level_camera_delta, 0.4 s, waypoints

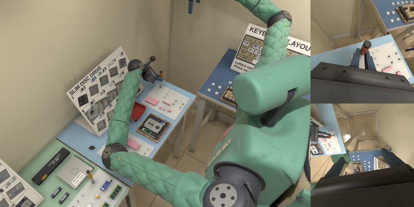R 215 753 1288, 0 100 0, 44 0 90, 110. L 33 1093 1073, 63 71 31, 46 -2 -89, 15. Camera 1978, 0 78 63, 100 0 0

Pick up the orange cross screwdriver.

R500500500 L500506500500500501515
